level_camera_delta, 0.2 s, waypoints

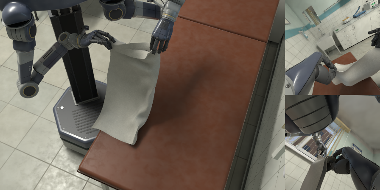R -139 1021 993, 88 28 -38, 26 -96 -10, 0, tips 22 57 119, 21 73 125, 5 43 123, -12 53 121, -28 103 103. L 51 985 937, -22 96 -18, 33 24 91, 3, tips 12 -38 122, 22 -49 125, 5 -63 123, -13 -49 122, -27 -49 109. Camera 2073, 0 82 57, 100 0 0

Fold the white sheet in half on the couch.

R519549547503491507500t495499500i500497499m500500500r500500500l500500500 L520548548511502495498t506475487i497520490m500502499r501501499l499499500
